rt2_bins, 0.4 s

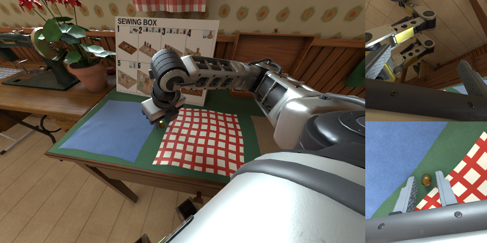R 382 -152 805, 33 4 -94, 11 -99 0, 32. L 191 334 893, -8 -36 -93, 97 -23 0, 110. Base. Head -35 46. Camera 106 -46 1104, 57 -40 -72, -57 -82 0

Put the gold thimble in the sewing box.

0 128 129 124 128 128 128 181 128 128 128 128 128 128 0 128 128 128 128 128
